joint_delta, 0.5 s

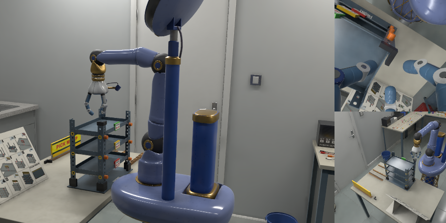R joints 9 -11 2 106 -1 85 -97, 356 -37 397, 1 -3 -100, -1 100 -3, 43, tips 0 -30 146, 25 15 147, -25 15 147. Torso joints 589. Base. Camera -463 1384 738, 32 -93 -20, -94 -33 3

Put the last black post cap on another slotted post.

R500499499501500500499501t500500500i499499500m499500500 B496471500
